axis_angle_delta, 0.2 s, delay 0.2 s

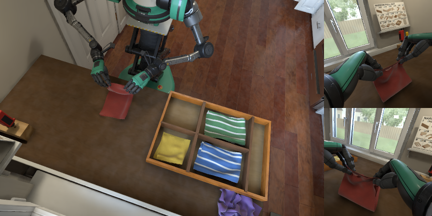R 552 -48 853, 38 56 -74, 84 12 53, 0, tips 17 38 126, 22 50 125, 4 47 125, -13 47 122, -27 49 109. L 541 55 850, 37 -56 -74, -85 12 -52, 0, tips 16 -39 125, 22 -51 126, 4 -49 126, -13 -47 122, -28 -49 109. Base. Camera 1083 360 1764, -47 -8 -88, -30 95 7

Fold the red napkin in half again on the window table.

right position: 1.0 0.0 0.1; rotation: 0.01 1.00 0.01 3.7; gripper: 0.0; thumb: -0.1 2.0 -0.7; index: -0.2 -0.9 -0.4; middle: 0.0 -0.4 -0.2; little: 0.0 0.1 0.0
left position: 1.0 0.1 0.2; rotation: 0.06 1.00 0.00 3.5; thumb: 0.3 -3.2 -1.5; index: -0.3 2.0 -0.9; middle: 0.0 1.0 -0.5; ring: 0.0 0.0 0.0; little: 0.0 0.0 0.0
base: 0.0 0.0 0.0
